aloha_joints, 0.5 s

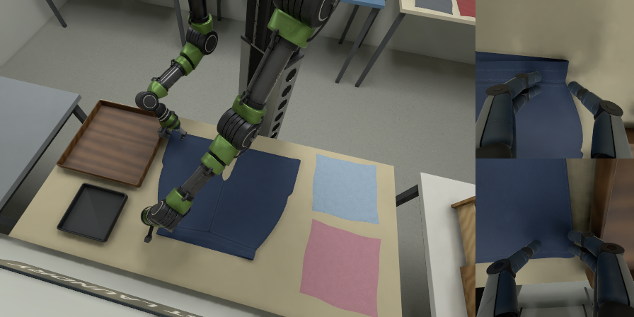R joints -9 -9 90 37 -98 66, 353 -113 33, 0 0 -100, 54 -84 0, 41, tips 0 -30 145, 12 28 146, -12 28 146. L joints 3 27 45 42 -57 100, 633 189 33, 0 0 -100, 54 -84 0, 42, tips 0 30 145, 12 -29 147, -12 -29 147. Torso joints 780. Base. Camera 591 529 1016, -34 -32 -88, -73 68 3
[0.054, 0.465, 0.777, 0.733, -0.989, 1.753, 0.33, 0.000, 0.030, 0.145, 0.012, -0.029, 0.147, -0.012, -0.029, 0.147, -0.154, -0.151, 1.573, 0.637, -1.715, 1.155, 0.33, 0.000, -0.030, 0.145, 0.012, 0.028, 0.146, -0.012, 0.028, 0.146, 0.780, 0.000, 0.000, 0.000]

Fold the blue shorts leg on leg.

[0.056, 0.484, 0.713, 0.754, -0.957, 1.715, 0.33, 0.000, 0.030, 0.145, 0.012, -0.029, 0.147, -0.012, -0.029, 0.147, -0.154, -0.145, 1.539, 0.635, -1.692, 1.137, 0.33, 0.000, -0.030, 0.145, 0.012, 0.029, 0.146, -0.012, 0.029, 0.146, 0.779, 0.000, 0.000, 0.000]
